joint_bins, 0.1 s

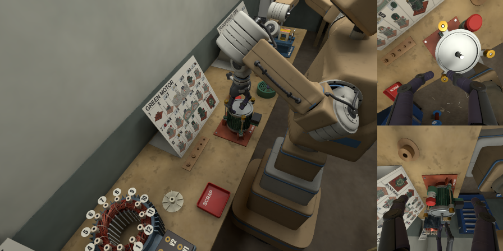R joints 107 45 -112 131 -42 2 1, 312 -117 181, 5 54 -84, -100 9 0, 126, tips 0 -75 146, 0 74 147. L joints 129 6 -120 118 -51 22 -101, 308 105 198, 0 0 -100, -52 -86 0, 25, tips 0 21 146, 0 -21 146. Torso joints 543. Base. Camera 124 745 862, 38 -54 -76, -87 -48 -9

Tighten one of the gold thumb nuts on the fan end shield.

128 128 128 128 128 128 128 254 128 128 128 128 128 128 124 129 131 122 122 129 163 52 128 128 128 128 128 128 128 128 128 128
